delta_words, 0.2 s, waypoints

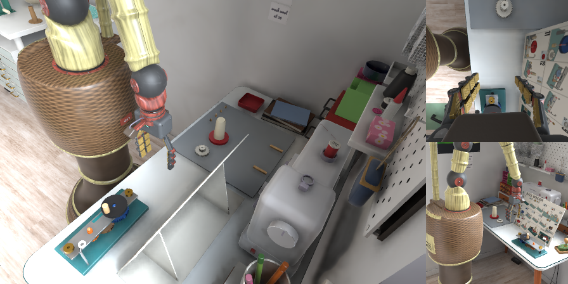R -117 646 562, 1 100 1, 84 0 -54, 90. Base. Camera 1542, 6 71 70, 100 -8 0

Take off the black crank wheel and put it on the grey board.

R left 35 up 11 near 42 tipnear 1 tipleft 1 B500500500
